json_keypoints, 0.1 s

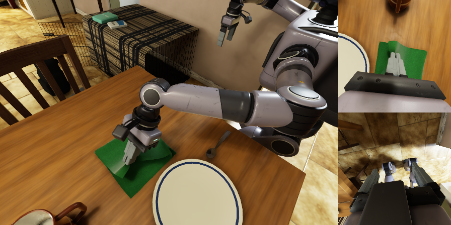R 403 18 889, 0 0 -100, 0 -100 0, 94. L 242 796 848, 2 48 -88, 100 -1 2, 2. Camera 40 888 1278, 42 -51 -75, -73 -68 6
{"right": {"points": [402.8, 17.8, 1008.9, 402.9, 74.8, 888.9, 402.8, -39.2, 888.9]}, "left": {"points": [240.1, 739.0, 953.2, 252.9, 796.4, 848.0, 231.3, 796.5, 847.7]}}

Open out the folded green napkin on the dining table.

{"right": {"points": [402.7, 17.7, 1008.7, 402.9, 74.8, 888.8, 402.8, -39.2, 888.7]}, "left": {"points": [248.1, 737.0, 959.9, 261.1, 796.2, 855.9, 241.1, 796.6, 855.6]}}
